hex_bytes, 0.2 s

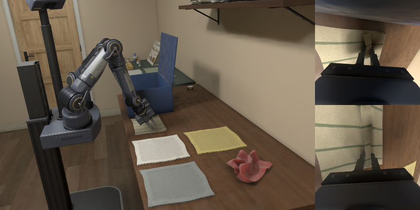R -81 687 1566, 44 85 27, 85 -50 18, 20. L -112 689 1719, 49 87 10, 85 -50 18, 16. Base. Camera 711, -3 33 94, 100 8 0

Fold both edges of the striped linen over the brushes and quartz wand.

8038037EA800800800D117FD7FB7E5800800800DAD800800800
